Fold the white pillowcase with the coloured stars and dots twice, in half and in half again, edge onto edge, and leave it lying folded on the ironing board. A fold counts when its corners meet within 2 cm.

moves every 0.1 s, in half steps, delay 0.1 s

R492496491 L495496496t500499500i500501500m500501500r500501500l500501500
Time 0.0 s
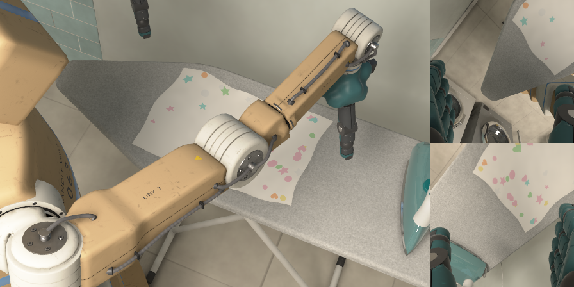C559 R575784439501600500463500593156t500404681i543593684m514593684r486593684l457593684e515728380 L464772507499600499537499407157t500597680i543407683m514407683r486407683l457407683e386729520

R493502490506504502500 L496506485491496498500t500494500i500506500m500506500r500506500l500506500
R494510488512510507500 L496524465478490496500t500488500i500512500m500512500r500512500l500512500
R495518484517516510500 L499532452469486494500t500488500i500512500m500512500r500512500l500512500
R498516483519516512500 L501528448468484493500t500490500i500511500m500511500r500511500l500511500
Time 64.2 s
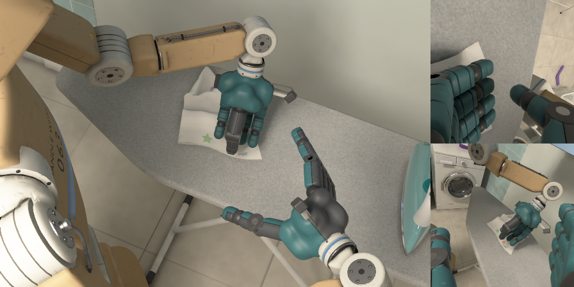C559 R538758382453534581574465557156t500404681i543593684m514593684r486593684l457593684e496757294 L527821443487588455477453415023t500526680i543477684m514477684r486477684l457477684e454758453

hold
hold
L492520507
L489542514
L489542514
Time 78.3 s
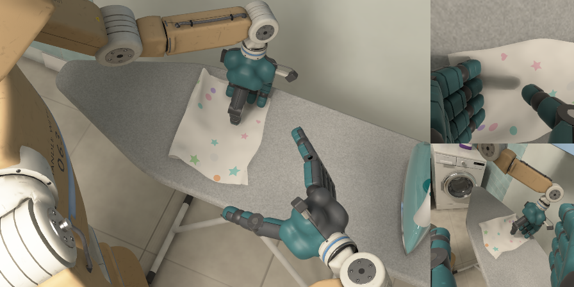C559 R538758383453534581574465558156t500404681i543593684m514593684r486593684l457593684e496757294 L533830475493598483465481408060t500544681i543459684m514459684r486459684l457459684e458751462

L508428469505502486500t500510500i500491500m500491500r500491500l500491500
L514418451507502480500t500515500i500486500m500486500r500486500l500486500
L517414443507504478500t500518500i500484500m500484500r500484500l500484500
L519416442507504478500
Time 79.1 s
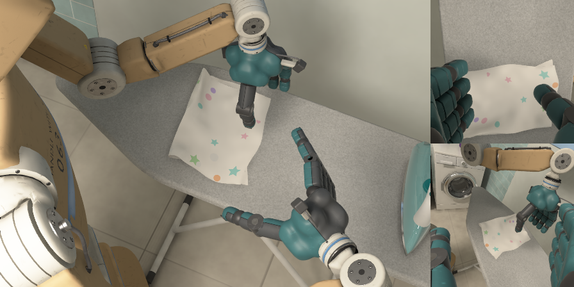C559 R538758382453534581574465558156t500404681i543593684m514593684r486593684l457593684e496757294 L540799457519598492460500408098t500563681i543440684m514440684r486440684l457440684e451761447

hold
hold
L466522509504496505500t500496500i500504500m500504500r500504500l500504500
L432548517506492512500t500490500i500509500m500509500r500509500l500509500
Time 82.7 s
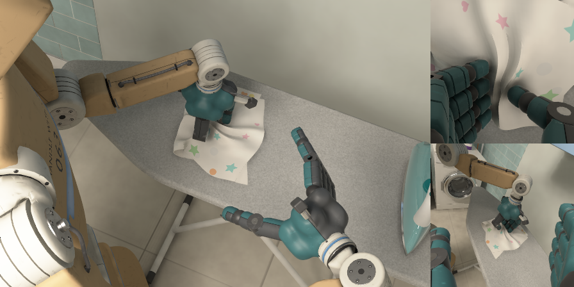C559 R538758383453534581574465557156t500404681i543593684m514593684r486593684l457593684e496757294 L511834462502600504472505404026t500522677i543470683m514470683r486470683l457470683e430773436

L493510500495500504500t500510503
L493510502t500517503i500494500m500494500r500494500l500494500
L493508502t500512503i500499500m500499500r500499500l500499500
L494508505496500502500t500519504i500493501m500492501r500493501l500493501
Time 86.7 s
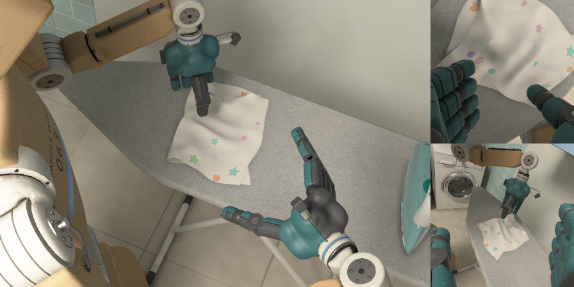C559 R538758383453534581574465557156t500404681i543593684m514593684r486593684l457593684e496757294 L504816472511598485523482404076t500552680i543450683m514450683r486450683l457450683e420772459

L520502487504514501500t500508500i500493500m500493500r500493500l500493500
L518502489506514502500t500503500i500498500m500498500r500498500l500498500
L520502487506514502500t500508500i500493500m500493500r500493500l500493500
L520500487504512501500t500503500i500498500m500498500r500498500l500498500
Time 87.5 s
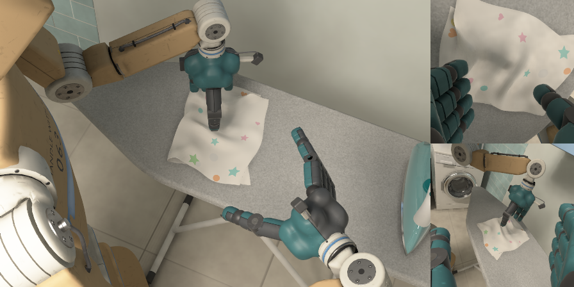C559 R538758383453534581574465557156t500404681i543593684m514593684r486593684l457593684e496757294 L514817467506599490503489401097t500562681i543440683m514440683r486440683l457440683e432770451

L520500487504512501500t500508500i500493500m500493500r500493500l500493500
L520502487504514501500t500503500i500498500m500498500r500498500l500498500
L518502489504514501500t500508500i500493500m500493500r500493500l500493500
L518500489504514501500t500503500i500497500m500497500r500497500l500497500
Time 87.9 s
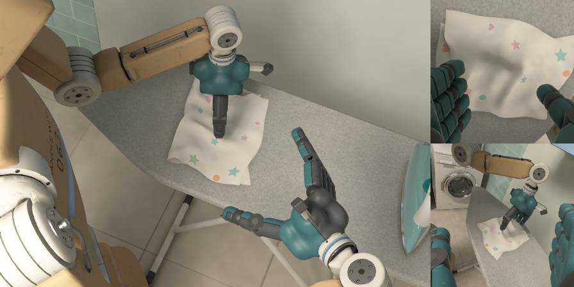C559 R538758382453534581574465557156t500404681i543593684m514593684r486593684l457593684e496757294 L519819464503600492493493400107t500568681i543435684m514435684r486435684l457435684e437769448

L518500489504514501500t500508500i500492500m500492500r500492500l500492500
L520500487504512501500t500503500i500497500m500497500r500497500l500497500
L520502487504512501500t500508500i500493500m500493500r500493500l500493500
L520502487504514501500t500504500i500497500m500497500r500497500l500497500
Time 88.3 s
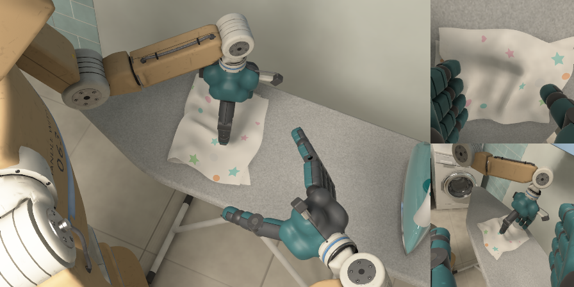C559 R538758382453534581574465557156t500404681i543593684m514593684r486593684l457593684e496757294 L524820461501600495484496401118t500573681i543429684m514429684r486429684l457429684e442767445

L518502489504514501500t500508500i500493500m500493500r500493500l500493500
L518500489504514501500t500504500i500497500m500497500r500497500l500497500
L518500489506512499500t500507500i500493500m500493500r500493500l500493500
L517504488504512501500
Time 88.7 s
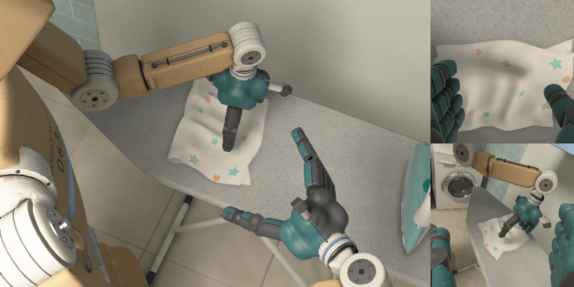C559 R538758383453534581574465557156t500404681i543593684m514593684r486593684l457593684e496757294 L529821458500600499472499404132t500580681i543422684m514422684r486422684l457422684e448764442

L510516493503508500500
L501530498i500499500m500499500r500499500l500499500
L496540502
L496538502
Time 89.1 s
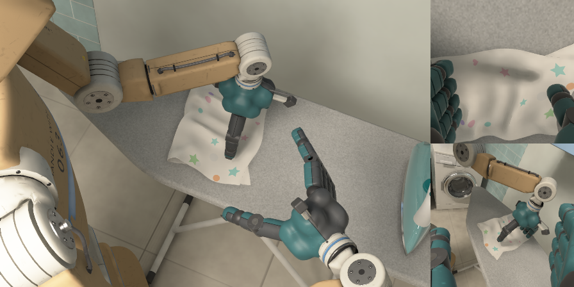C559 R538758382453534581574465557156t500404681i543593684m514593684r486593684l457593684e496757294 L531827457499600500469500405140t500584681i543419684m514419684r486419684l457419684e450763441

L496528502
L494518501
L497514500
L496514499
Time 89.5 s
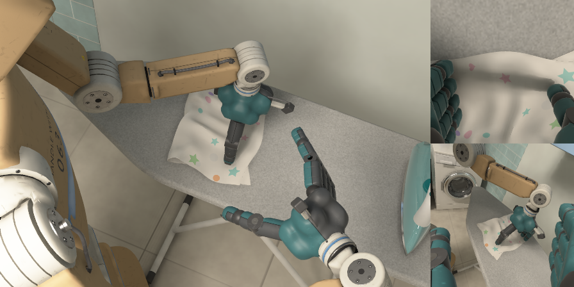C559 R538758383453534581574465557156t500404681i543593684m514593684r486593684l457593684e496757294 L531832457500600500469500405140t500584681i543419684m514419684r486419684l457419684e449763441

L497506500
hold
Lt500497500i500501500m500501500r500501500l500501500
Lt500494501i500502500m500502500r500502500l500502500
Li500503501m500503501r500503501l500503501
Li500502500m500502500r500502500l500502500
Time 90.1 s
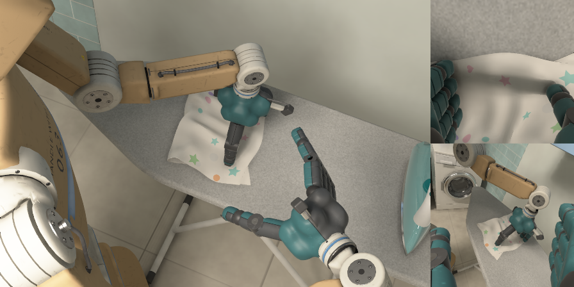C559 R538758382453534581574465557156t500404681i543593684m514593684r486593684l457593684e496757294 L531834457500600500469500405136t500582681i543420684m514420684r486420684l457420684e449763441

L498500506500496500500t500497501
L498500509500492500500t500499500
L497500510500492500500
L498500509501492498500
L498498509501490498500
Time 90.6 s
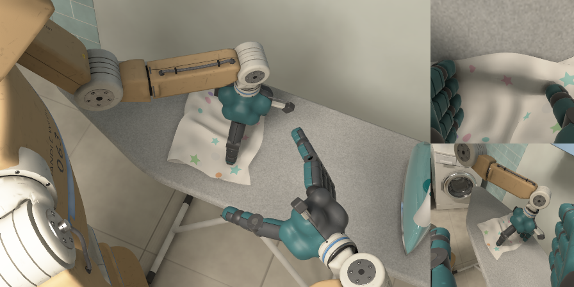C559 R538758382453534581574465557156t500404681i543593684m514593684r486593684l457593684e496757294 L531834458500600500472500404134t500582681i543422684m514422684r486422684l457422684e450762442

L497498510500490500500
L500498510500492500500t500499500
L500498510502492501500
L498498509502492501500
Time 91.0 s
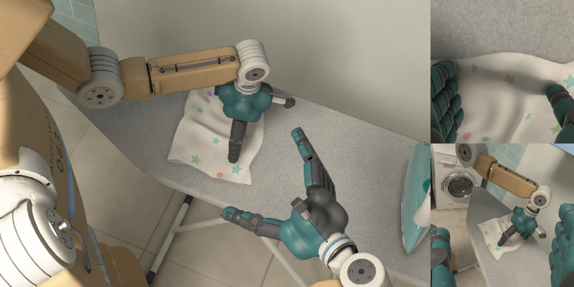C559 R538758383453534581574465557156t500404681i543593684m514593684r486593684l457593684e496757294 L532834460500600500479500402135t500582681i543422684m514422684r486422684l457422684e451762444

L498498509500492500500
hold
hold
hold
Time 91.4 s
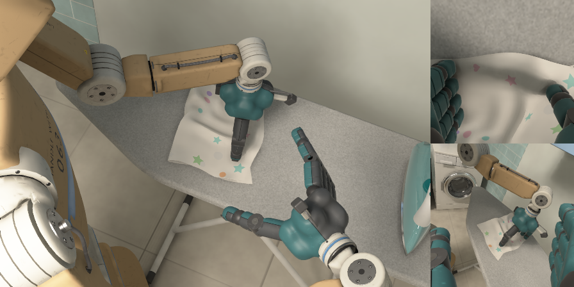C559 R538758383453534581574465557156t500404681i543593684m514593684r486593684l457593684e496757294 L532834461499600500483500401135t500582680i543422684m514422684r486422684l457422684e451761445

hold
L494500501501498498500
L495500504501488498500
L495498504500478500500
hold
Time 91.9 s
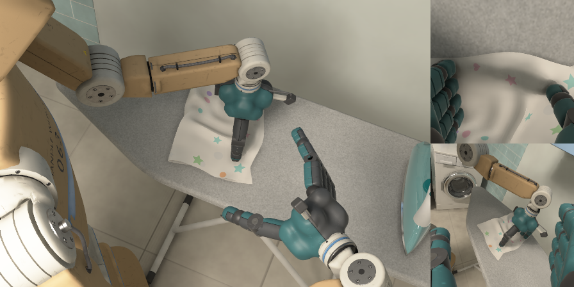C559 R538758382453534581574465557156t500404681i543593684m514593684r486593684l457593684e496757294 L532834461500600500486500401135t500582680i543422684m514422684r486422684l457422684e450762444

L497500500500494500500
hold
hold
hold
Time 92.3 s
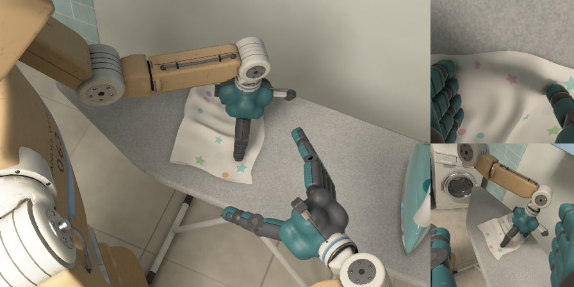C559 R538758382453534581574465557156t500404681i543593684m514593684r486593684l457593684e496757294 L532834461500600500493500400135t500582680i543422684m514422684r486422684l457422684e451762445

L494480501
L492460501500496500500t500498501i500501500m500501500r500501500l500501500
L478450503496488499500t500489503i500504501m500504501r500504501l500504501
L458450506491478498500t500479503i500508501m500508501r500508501l500508501
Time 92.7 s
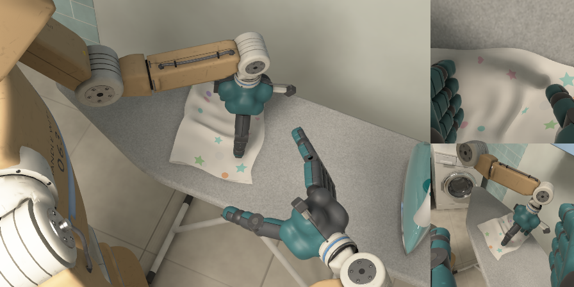C559 R538758383453534581574465558156t500404681i543593684m514593684r486593684l457593684e496757294 L531829462500600500495500400133t500581681i543422684m514422684r486422684l457422684e450762445

L441452509488470499500t500497499i500503499m500503499r500503499l500503499
L436454509486466499500t500497498i500507499m500507499r500507499l500507499
L433462513484464501500t500496497i500509499m500509499r500509499l500509499
L438472513486464499500t500492499i500511500m500511500r500511500l500511500
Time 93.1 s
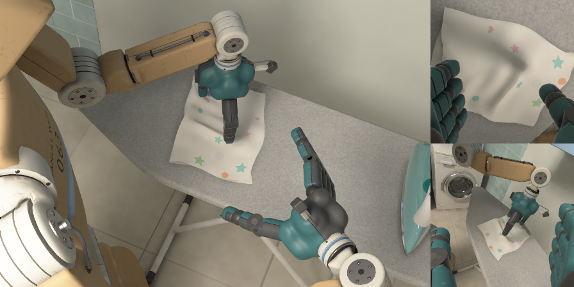C559 R537758382453534581574465557156t500404681i543593684m514593684r486593684l457593684e496757294 L517818463503599490521490403114t500571681i543431684m514431684r486431684l457431684e437769448

L450484513490464500500t500490499i500512500m500512500r500512500l500512500
L466492509494462501500t500489500i500512500m500512500r500512500l500512500
L475496506497462500500t500489500i500512500m500512500r500512500l500512500
L474496508498462499500t500488500i500512500m500512500r500512500l500512500
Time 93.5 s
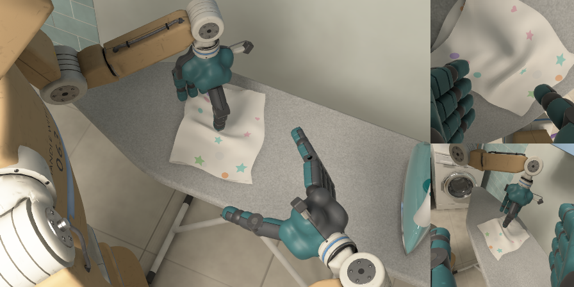C559 R538758383453534581574465557156t500404681i543593684m514593684r486593684l457593684e496757294 L510816465507599487544486411092t500562680i543444684m514444684r486444684l457444684e429771451

L471498508498462499500t500488500i500512500m500512500r500512500l500512500
L473500510498464499500t500488500i500512500m500512500r500512500l500512500
L473502510498464499500t500488500i500511500m500511500r500511500l500511500
L473502510500462500500t500489500i500505500m500505500r500505500l500505500
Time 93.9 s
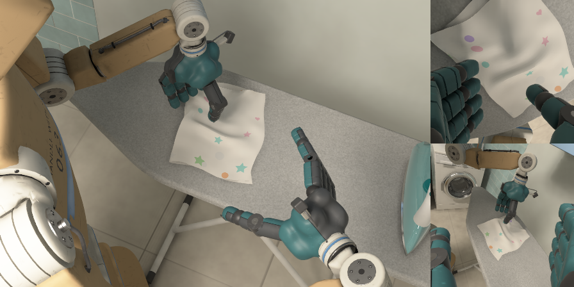C559 R538758383453534581574465558156t500404681i543593684m514593684r486593684l457593684e496757294 L505816467511599489567484427066t500549681i543458684m514458684r486458684l457458684e422773451

L473502510500462500500t500495500i500504500m500504500r500504500l500504500
L473502510498462499500t500495500
L473504510498464499500t500495498i500503499m500503499r500503499l500503499
L473504510498464499500t500489498i500505499m500505499r500505499l500505499
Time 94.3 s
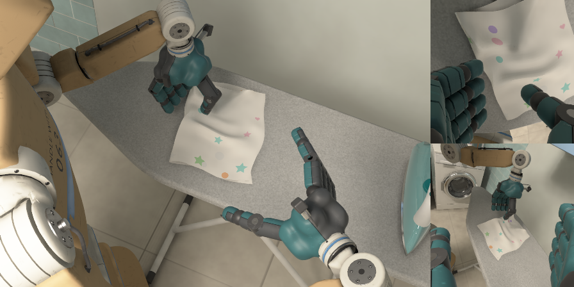C559 R538758382453534581574465557156t500404681i543593684m514593684r486593684l457593684e496757294 L500817469514599492585483450054t500542681i543463684m514463684r486463684l457463684e415775450

L473504510498462499500t500498500i500501500m500501500r500501500l500501500
L476502509500464500500
L484500505500478500500
hold
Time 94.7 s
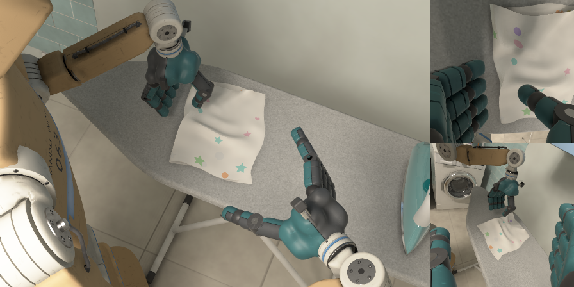C559 R537758383453534581574465557156t500404681i543593684m514593684r486593684l457593684e496757294 L495818471516599495595483474048t500538680i543465683m514465683r486465683l457465683e409776449

L497498500i500499500m500499500r500499500l500499500
hold
L497502500t500499500i500500501m500500501r500500501l500500501
L501520498503498512500t500497500i500502500m500502500r500502500l500502500
L506540495506496525500t500498500
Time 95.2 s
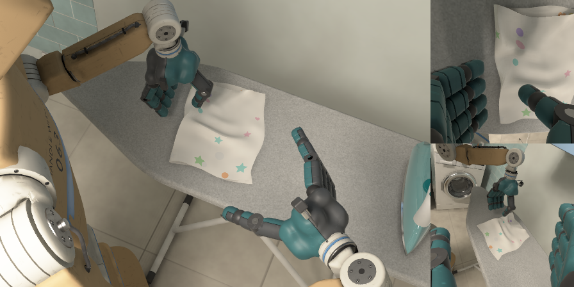C559 R538758383453534581574465557156t500404681i543593684m514593684r486593684l457593684e496757294 L495819471517599495595483475049t500539680i543464684m514464684r486464684l457464684e408776448

L513548492508496529500
L512546491508496526500t500495499i500503499m500503499r500503499l500503499
L504532495505498516500t500499500i500501500m500501500r500501500l500501500
L498520499t500495499i500502500m500502500r500502500l500502500
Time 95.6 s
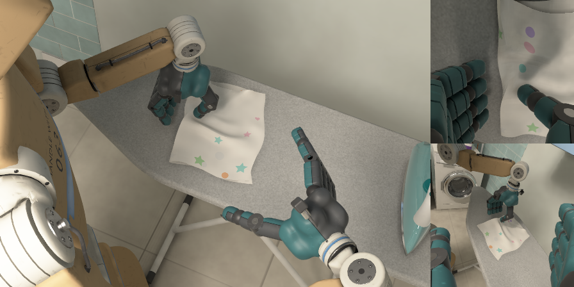C559 R538758383453534581574465557156t500404681i543593684m514593684r486593684l457593684e496757294 L497830469496600500597504478044t500536680i543466683m514466683r486466683l457466683e422775443

L494514501t500500501
L494514501t500497500
L500508500t500499500i500502500m500502500r500502500l500502500
L503506500t500499500i500501500m500501500r500501500l500501500
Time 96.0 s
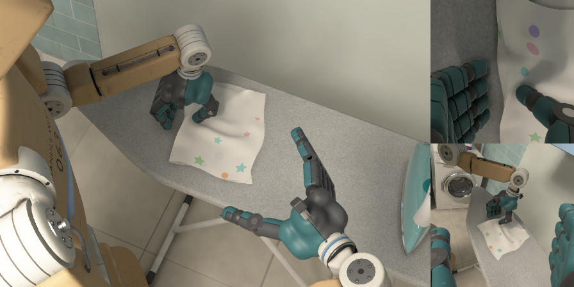C559 R537758382453534581574465557156t500404681i543593684m514593684r486593684l457593684e496757294 L497833469496600501597505478040t500534680i543468683m514468683r486468683l457468683e422775443

L503504500500500503500t500496500i500502500m500502500r500502500l500502500
L503504500t500497501i500504500m500504500r500504500l500504500
L503504500500500503500t500497501i500504500m500504500r500504500l500504500
L502504501502500504500t500498501i500504500m500504500r500504500l500504500
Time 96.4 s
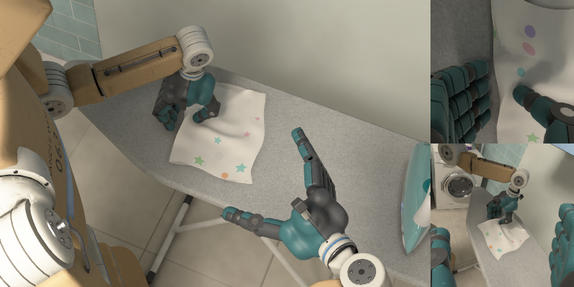C559 R538758382453534581574465557156t500404681i543593684m514593684r486593684l457593684e496757295 L498833469495600501597505478032t500528679i543471683m514471683r486471683l457471683e423774443

L502504501t500498501i500504500m500504500r500504500l500504500
L502504501501500506500t500498501i500504500m500504500r500504500l500504500
L502504501t500498501i500504500m500504500r500504500l500504500
L502504501501498506500t500498501i500504500m500504500r500504500l500504500
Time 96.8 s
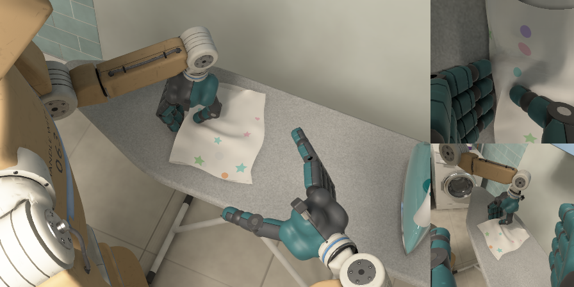C559 R538758382453534581574465557156t500404681i543593684m514593684r486593684l457593684e496757295 L500833469493600502597507477023t500524679i543476683m514476683r486476683l457476683e426773443

L503504500501498508500t500498501i500504500m500504500r500504500l500504500
L503504500503500510500i500504500m500504500r500504500l500504500
L502504501503500510500t500499501i500504500m500504500r500504500l500504500
L500504500503500510500t500499501i500504500m500504500r500504500l500504500
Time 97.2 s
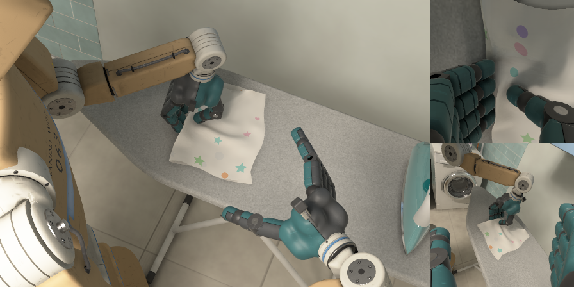C559 R538758383453534581574465557156t500404681i543593684m514593684r486593684l457593684e496757295 L501833468489599502597511478014t500520679i543480683m514480683r486480683l457480683e429772443

L502504501502498507500t500499502i500504500m500504500r500504500l500504500
L502504501502498507500t500499502i500504500m500504500r500504500l500504500
Lt500499502i500504500m500504500r500504500l500504500
Lt500499501i500504500m500504500r500504500l500504500
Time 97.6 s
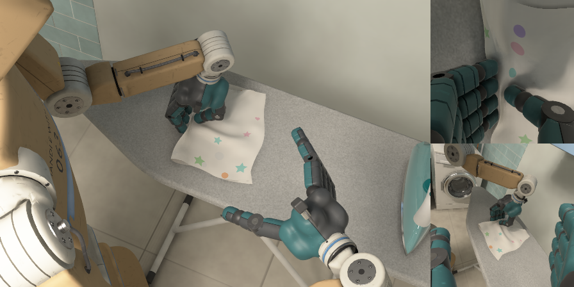C559 R538758382453534581574465557156t500404681i543593684m514593684r486593684l457593684e496757295 L502833468484599503596517478006t500516679i543484683m514484683r486484683l457484683e433771443

Lt500498501i500505500m500505500r500505500l500505500
Li500505500m500505500r500505500l500505500
Lt500502501i500505500m500499500r500505500l500505500
Li500506500m500499500r500506500l500506500
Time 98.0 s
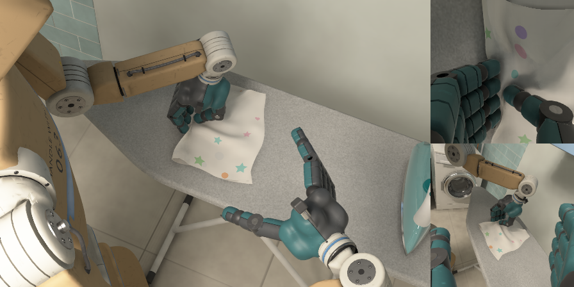C559 R538758382453534581574465557156t500404681i543593684m514593684r486593684l457593684e496757295 L503833468483599504596517478002t500515680i543487684m514487684r486487684l457487684e434771443

Li500507499m500499499r500507499l500507499
Li500507499r500507499l500507499
Li500508499r500503499l500508499
L497500500498500493500
L500492500496500485500t500499500i500503499m500503499r500503499l500503499
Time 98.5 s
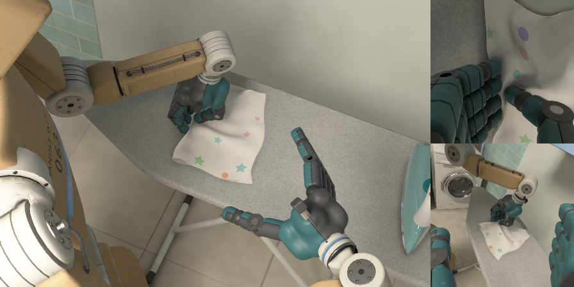C559 R538758382453534581574465557156t500404681i543593684m514593684r486593684l457593684e496757295 L502833468483599504596517478002t500517680i543489685m514489685r486489685l457489685e434771443

L503482500496500482500t500495498i500504498m500504498r500504498l500504498
L507474498496500485500t500491497i500505498m500505498r500505498l500505498
L511468496496500485500t500491496i500505498m500505498r500505498l500505498
L514466495495500486500
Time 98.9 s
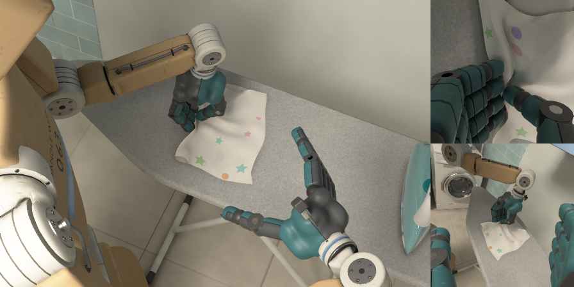C559 R538758382453534581574465558156t500404681i543593684m514593684r486593684l457593684e496757294 L505828467497600501598503478000t500515679i543493683m514493683r486493683l457493683e428773443

L514466498497500488500
L514468498497500488500
L507478498
hold
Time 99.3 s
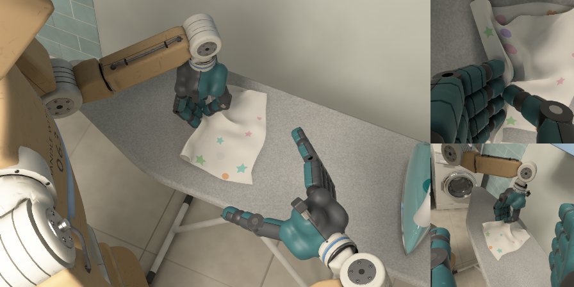C559 R538758383453534581574465557156t500404681i543593684m514593684r486593684l457593684e496757294 L508822467505600499597495478000t500515679i543493683m514493683r486493683l457493683e427773444

hold
hold
L499498502
hold
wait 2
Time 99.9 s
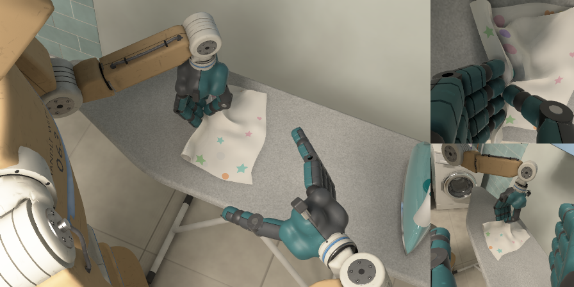C559 R538758383453534581574465557156t500404681i543593684m514593684r486593684l457593684e496757294 L508822467505600499597495478000t500515679i543493683m514493683r486493683l457493683e427773444

L500494500
L512480497499500494500
L529468492499498492500
L543470489498498493500
L550482487498498496500
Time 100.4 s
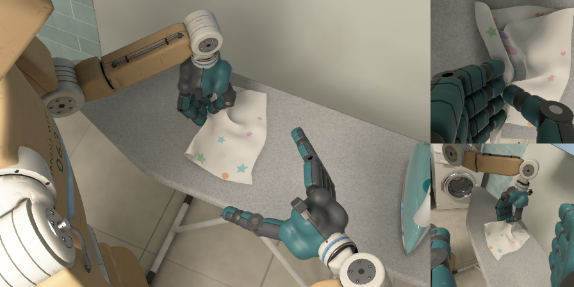C559 R538758382453534581574465557156t500404681i543593684m514593684r486593684l457593684e496757294 L513818466508600498597491479000t500515679i543493683m514493683r486493683l457493683e431772444

L552492487500498497500
L554498485500496497500
L552502484500496497500
L549508484501496498500
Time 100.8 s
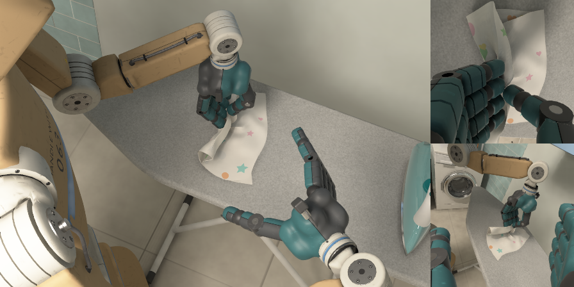C559 R538758383453534581574465557156t500404681i543593684m514593684r486593684l457593684e496757294 L525817463510600498598490481000t500515679i543493683m514493683r486493683l457493683e441767444

L544512485
L537514487500498500500
L530516490500498500500
L526516492500498500500
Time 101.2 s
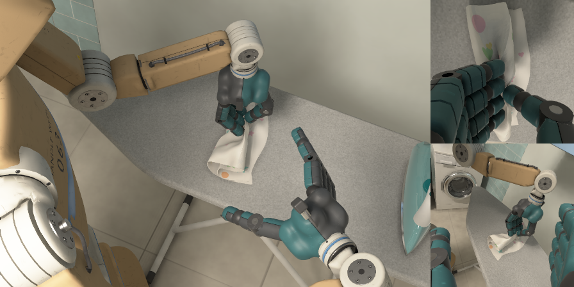C559 R538758382453534581574465557156t500404681i543593684m514593684r486593684l457593684e496757294 L535821459509600498598491483000t500515679i543493683m514493683r486493683l457493683e449763443

L514508495
hold
L497496500
hold
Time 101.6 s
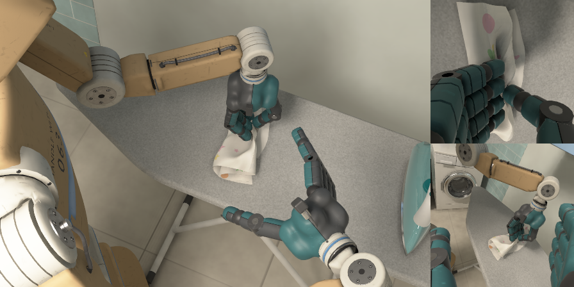C559 R538758383453534581574465557156t500404681i543593684m514593684r486593684l457593684e496757294 L538823459508600498598491484000t500515679i543493683m514493683r486493683l457493683e450762443

hold
hold
hold
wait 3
L497506498500502503500
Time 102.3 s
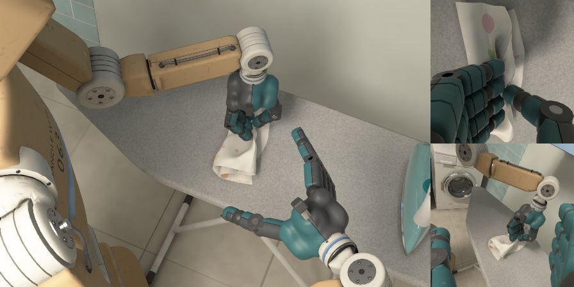C559 R538758382453534581574465557156t500404681i543593684m514593684r486593684l457593684e496757294 L538823459509600498598491484000t500515679i543493683m514493683r486493683l457493683e450762443

L498516493501502506500
L499518492501502506500
L498516493501502506500
L499512494501502506500
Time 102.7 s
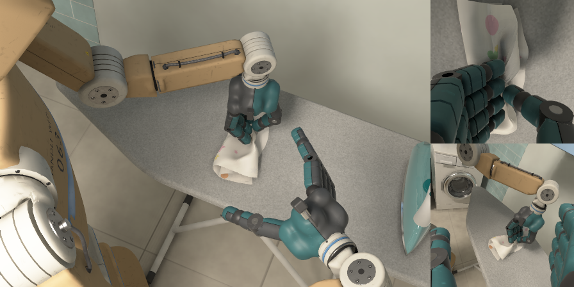C559 R538758382453534581574465557156t500404681i543593684m514593684r486593684l457593684e496757294 L538827457505600499598495482000t500515679i543493683m514493683r486493683l457493683e453760443

L498512496501500506500
hold
L494504501
hold
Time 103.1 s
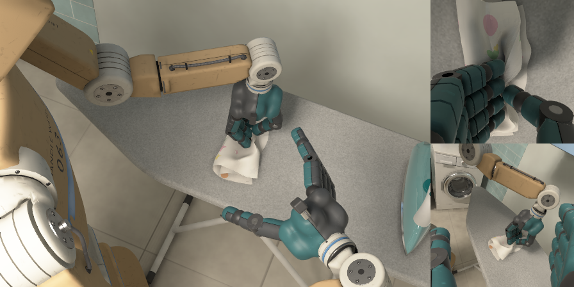C559 R537758382453534581574465557156t500404681i543593684m514593684r486593684l457593684e496757294 L538828456501600499598498482000t500514679i543493683m514493683r486493683l457493683e455759443

hold
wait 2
L498502499t500493498i500503499m500503499r500503499l500503499
L501502498t500496499i500499499m500499499r500499499l500499499
L504502498t500502501i500493500m500493500r500493500l500493500
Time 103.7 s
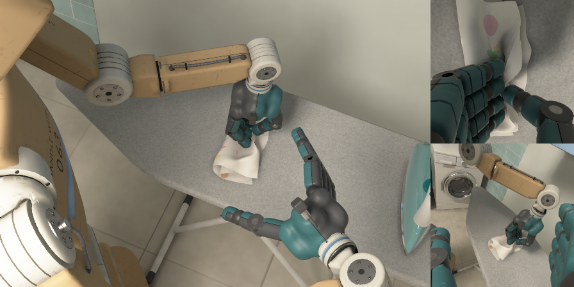C559 R538758382453534581574465557156t500404681i543593684m514593684r486593684l457593684e496757294 L538829456502600499598498482000t500514679i543493683m514493683r486493683l457493683e455759443

L503502500t500503501
L503500500t500509502i500490501m500489501r500489501l500490501
L504496501t500507502i500496501m500493501r500493501l500496501
L503496500t500512501i500493500m500490500r500491500l500493500
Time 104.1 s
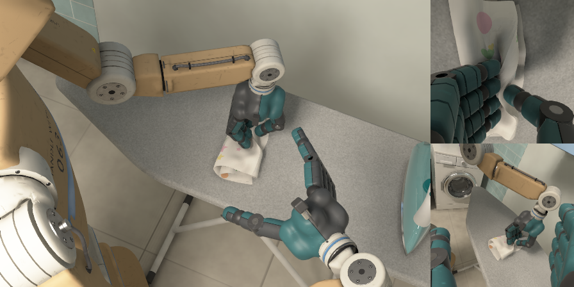C559 R538758383453534581574465557156t500404681i543593684m514593684r486593684l457593684e496757294 L540829456501600499598499482008t500518680i543484684m514484684r486484684l457484684e457757443

L503494500t500504501i500498500m500494500r500498500l500498500
L503494500t500506500i500495500m500490500r500495500l500495500
L503496500t500502500i500498500m500496500r500498500l500498500
L503496500t500506500i500495500m500493500r500495500l500495500
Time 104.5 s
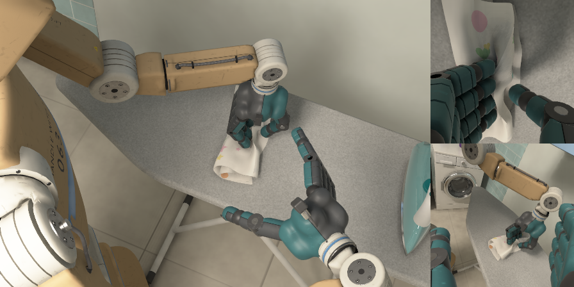C559 R538758382453534581574465557156t500404681i543593684m514593684r486593684l457593684e496757294 L542829456501600499598498482021t500525681i543478684m514478684r486478684l457478684e459756443

L503496500m500496500
Lm500496500
L497496500m500498500
Lm500499500
